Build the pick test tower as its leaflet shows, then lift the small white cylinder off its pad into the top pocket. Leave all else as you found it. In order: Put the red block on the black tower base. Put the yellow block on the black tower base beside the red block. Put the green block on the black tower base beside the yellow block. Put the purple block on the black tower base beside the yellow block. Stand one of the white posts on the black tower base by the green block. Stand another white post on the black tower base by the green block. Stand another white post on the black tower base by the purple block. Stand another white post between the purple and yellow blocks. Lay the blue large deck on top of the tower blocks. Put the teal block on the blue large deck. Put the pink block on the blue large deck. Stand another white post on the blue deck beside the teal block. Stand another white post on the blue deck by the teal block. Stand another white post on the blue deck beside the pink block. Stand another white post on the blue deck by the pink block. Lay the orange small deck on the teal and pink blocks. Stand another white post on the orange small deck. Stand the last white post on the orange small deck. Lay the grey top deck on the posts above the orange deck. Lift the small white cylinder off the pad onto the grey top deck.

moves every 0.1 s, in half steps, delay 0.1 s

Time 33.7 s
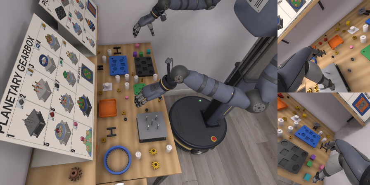C556 R513683486500600500401500489096t515488623i521606624m504606625r487607622l472604602e611643517 L517683363500600500599500511096t515512623i521394624m504394625r487393622l472396602e616645340

hold
R500504500 L500504500
R500516500e500516500 L500516500e500516500
R500532500e500534500 L500532500e500534500
R500544500e500544500 L500544500e500544500
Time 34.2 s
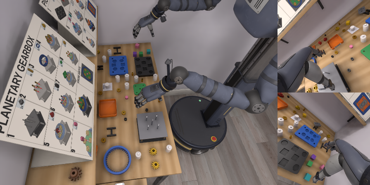C556 R513686486500600500401500489096t515488623i521606624m504606625r487607622l472604602e612644517 L517685363500600500599500511096t515512623i521394624m504394625r487393622l472396602e616646340

R500552500e501544498 L500552500e502544501
R500552500e501544498 L500552500e502544501
R500546500e501544498 L502546501e502544501
R500538500e500542500 L500540500e500542500
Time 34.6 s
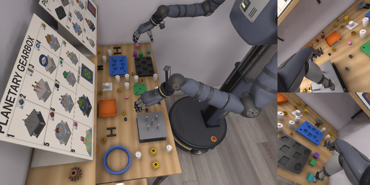C556 R513698486500600500401500489096t515488623i521606624m504606625r487607622l472604602e612656516 L517697363500600500599500511096t515512623i521394624m504394625r487393622l472396602e617658340

R500538500e499540502 L500538500e500540500
R500540500e500540500 L500538500e500540500
R500540500e500540500 L500540500e500540500
R500534500e499540502 L500534500e498540499
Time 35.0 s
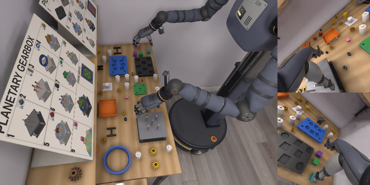C556 R513707486500600500401500489096t515488623i521606624m504606625r487607622l472604602e612664517 L517706363500600500599500511096t515512623i521394624m504394625r487393622l472396602e617667340

R500520500e497534503 L500520500e497534497
hold
hold
hold
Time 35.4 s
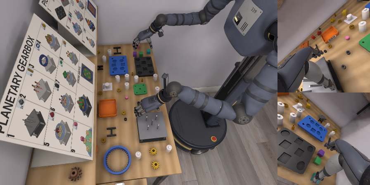C556 R513709486500600500401500489096t515488623i521606624m504606625r487607622l472604602e611669517 L516708363500600500599500511096t515512623i521394624m504394625r487393622l472396602e616671340

hold
hold
R501502498 L503502500
R504502498 L506502499 B502500498
R507500498 L508500496 B504500496
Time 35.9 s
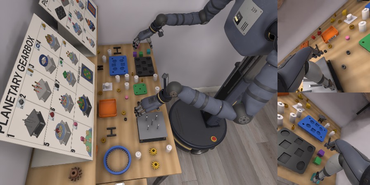C556 R513709485500600500401500489096t515488623i521606624m504606625r487607622l472604602e612669517 L517709363500600500599500511096t515512623i521394624m504394625r487393622l472396602e617671340

R508500496500498500500 L511500496500498500500 B505500494
R511500496 L517502496 B507500493
R515500494500498500500 L524500493500498500500 B509500491
R516500490500498500500 L527500489500498500500 B511500489
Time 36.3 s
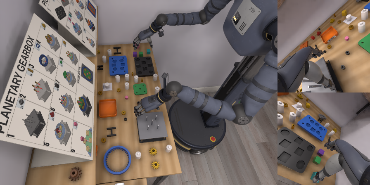C556 R514709487500600500401500489096t515488623i521606624m504606625r487607622l472604602e613669518 L516709364500600500599500510096t515512623i521394624m504394625r487393622l472396602e615672339

R517502486500496500500 L531500487500496500500 B512500487
R518502484500496500500 L535502485 B513500486
R520500482500496500500 L540502483500496500500 B514500485
R519498480500494500500 L542500480500494500500 B515500484
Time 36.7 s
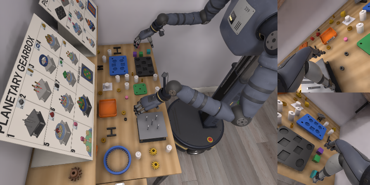C556 R514709488500600500400500491096t515488623i521606624m504606625r487607622l472604602e614669518 L516709366500600500600500509096t515512623i521394624m504394625r487393622l472396602e614672337

R521500478500494500500 L543500479498494499500 B516500483
R522502477500494500500 L545500477498494499500 B516500483
R520502475498494499500 L544500474500494500500 B516500483
R519500474498494499500 L547500474501494498500 B516500483
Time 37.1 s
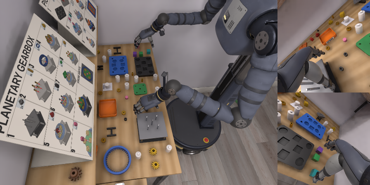C556 R515709489499600500400499491096t515488623i521606624m504606625r487607622l472604602e614669518 L516709366500600500600500509096t515512623i521394624m504394625r487393622l472396602e613671335

R520500472500494500500 L546500476501494498500 B516500483
R517500473500494500500 L544502474500494500500 B516500484
R516500474500494500500 L542502475500494500500 B515500485
R515500476500494500500 L540500476500494500500 B514500486
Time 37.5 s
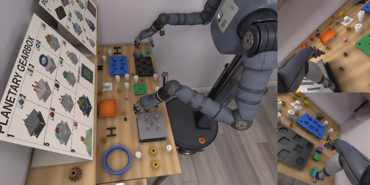C556 R515709489499600500400499492096t515488623i521606624m504606625r487607622l472604602e614670518 L516709366500600500600500508096t515512623i521394624m504394625r487393622l472396602e611668331

R513500477500494500500 L539498478500494500500 B512500487
R512500479500494500500 L535500479498494499500 B511500488
R511500480500494500500 L531500481 B510500490
R507500482 L527500483500496500500 B508500492
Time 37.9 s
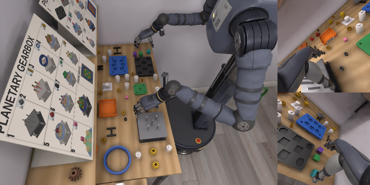C556 R515709488500600500400500491096t515488623i521606624m504606625r487607622l472604602e614670518 L516709366500600500600500509096t515512623i521394624m504394625r487393622l472396602e611666329

R503500484500496500500 L521500484500496500500 B506500493
R501498486500496500500 L516500487500496500500 B505500495
R500498490 L510500490
R496500492500498500500 L506500492500498500500
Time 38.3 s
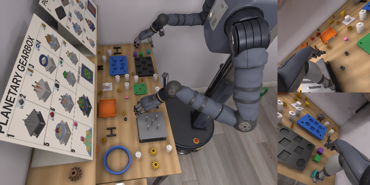C556 R514709487500600500400500490096t515488623i521606624m504606625r487607622l472604602e613671517 L516709365500600500600500509096t515512623i521394624m504394625r487393622l472396602e611664328

R497500495 L505500494500498500500
R498498496500498500500 L505500494500498500500
R500500497
L500500500
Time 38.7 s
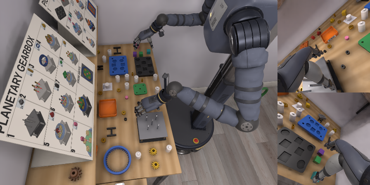C556 R514709486500600500401500489096t515488623i521606624m504606625r487607622l472604602e612671517 L517709363500600500599500511096t515512623i521394624m504394625r487393622l472396602e613663328

hold
hold
R518490500500502500500 L484488495500498500500
R541482500500504500500 L463476488500494503500
R573488503500508500500 L432478478499488504500
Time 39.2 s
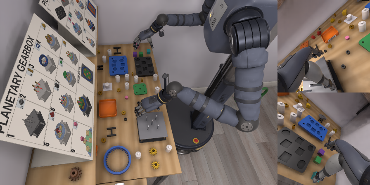C556 R516708486500600500401500490096t515488623i521606624m504606625r487607622l472604602e616670517 L515707362500600500599500512096t515512623i521394624m504394625r487393622l472396602e610664328

R600500501500510500500 L408488471499484504500
R617510500500512500500 L390492470499482504500
R622514496500512500500 L386496469498482506500
R623518495501512498500 L386504469498482506500
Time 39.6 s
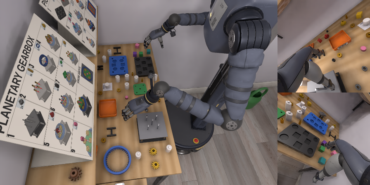C556 R535708486499600500400499496096t515488623i521606624m504606625r487607622l472604602e634666516 L497705357497600499597503522096t515512623i521394624m504394625r487393622l472396602e596668331

R623520498501512498500 L386514469498482506500
R617524500500512500500 L385520470498480509500
R602530501500510500500 L385522470496480507500e406492536
R574532501500508497500 L384522467496482507500
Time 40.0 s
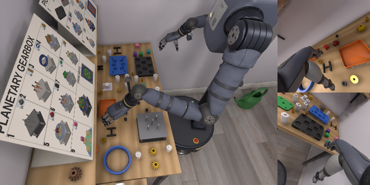C556 R564712485499600500400499506096t515488623i521606624m504606625r487607622l472604602e665646506 L469708350493600497592508537096t515512623i521394624m504394625r487393622l472396602e571669341

R544530503 L384522465496482507500
R519520502 L390528467498482506500
L401530473496484505500
L430530481496488505500
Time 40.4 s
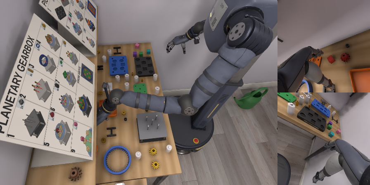C556 R572718486500600500400500509096t515488623i521606624m504606625r487607622l472604602e669643504 L445713343490599495586511549096t515512623i521394624m504394625r487393622l472396602e549662350

L460528488496492505500
L485518493
L497506497
L500502500
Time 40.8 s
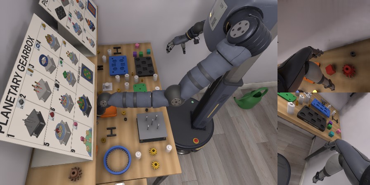C556 R572718486500600500400500509096t515488623i521606624m504606625r487607622l472604602e669643504 L437717340489599492584514553096t515512623i521394624m504394625r487393622l472396602e543658353

hold
hold
Lr500502500
Li501500500m501500500r500520501l501508504
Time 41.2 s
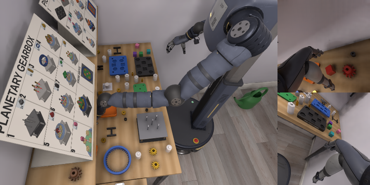C556 R572718486500600500400500509096t515488623i521606624m504606625r487607622l472604602e669643504 L437718340488599492584514553096t515512623i521394624m504394625r487393622l472396602e543658354

Li502500500r501552487l503537506
Li502500500m502500500r502562457l507561486
Lr502542447l506553460
Lr502514461l505527456
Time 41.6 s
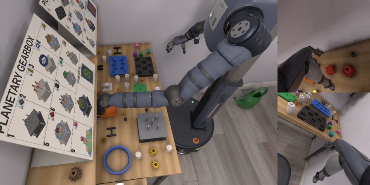C556 R572718486500600500400500509096t515488623i521606624m504606625r487607622l472604602e669643504 L437718340488599492584514553096t515512623i523395624m505394625r488446607l474435607e543658354

Lr501501487l501504474
Lr500500498l500500491
Lt500496501i501507501m500504500r500500497l500499495
L503502500500498500500t500488501i500515501m500512500
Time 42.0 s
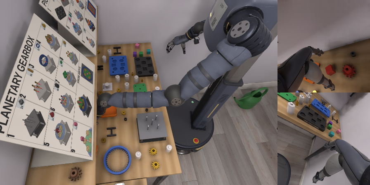C556 R572718486500600500400500509096t515488623i521606624m504606625r487607622l472604602e669643504 L437718340488599492584514553096t515512623i523395624m506394625r490460569l479461563e543658354

L504508498i500514501m500512500
L504520498t500487500i500511500m500512500l500500499
L503528500t500488500i500511500m500512500
L502526501t500487500i500511500m500512500
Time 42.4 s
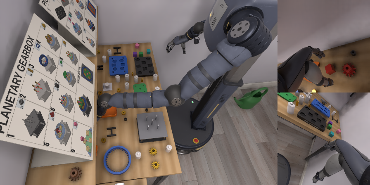C556 R572718486500600500400500509096t515488623i521606624m504606625r487607622l472604602e669643504 L438720340488599492583514554076t515499624i523410626m506407625r490460566l479461560e543659354

L500520500t500487500i500511500m500512500
L500510500t500490500i500505500m500510500
Lt500497500i500504500m500505500
Lt500498500m500503500
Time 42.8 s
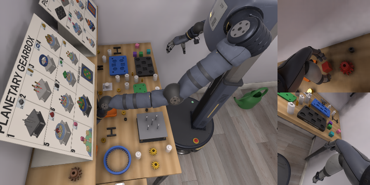C556 R572718486500600500400500509096t515488623i521606624m504606625r487607622l472604602e669643504 L438724340488599492583514554045t515483624i523423626m506423625r490460566l478461560e542658355

Lt500499500i500503500
Li500504500m500503500
Lt500496500i500506500m500505500
L500500500t500496500i500506500m500505500
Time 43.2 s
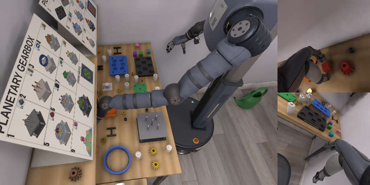C556 R572718486500600500400500509096t515488623i521606624m504606625r487607622l472604602e669643504 L438724340488599492583514554039t515481624i523428626m506427625r490460566l478461560e542658355

Lt500496500i500506500m500505500
Lt500496500i500506500m500505500
Lt500496500i500506500m500505500
Lt500496500i500506500m500505500
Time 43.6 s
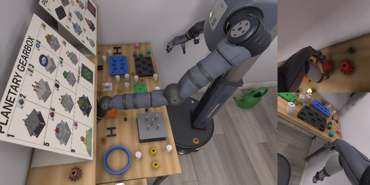C556 R572718486500600500400500509096t515488623i521606624m504606625r487607622l472604602e669643504 L438724340488599492583514554027t515477624i523436626m506433625r490460566l478461560e542658355

Lt500495500i500506500m500505500
Lt499500500i500501499m500505500
Lt500498500i500503499m500501500
Lt501490498i499506498m500503498r500499499l500500499
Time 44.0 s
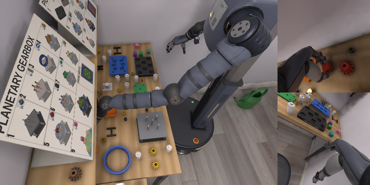C556 R572718486500600500400500509096t515488623i521606624m504606625r487607622l472604602e669643504 L438724340488599492583514554024t515477625i524438626m506437626r490460566l478461560e542658355

Lt502483496i499509498m500505497r500500497l501500497
Lt502480495i498510497m500507497
Lr500500497l501499497
L500496500t502481495i498511497m500508497r500500497l501500497
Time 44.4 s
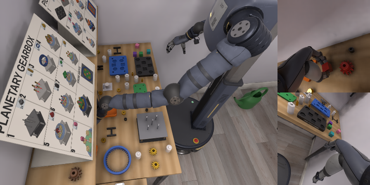C556 R572718486500600500400500509096t515488623i521606624m504606625r487607622l472604602e669643504 L438724340488599492583514554022t515475625i524439626m506437625r490460563l479461557e542658355

L505478504r500500497
L511458512r500500497l500500498
L529446537500504497500
L548446565498508496500r500499497l500500498
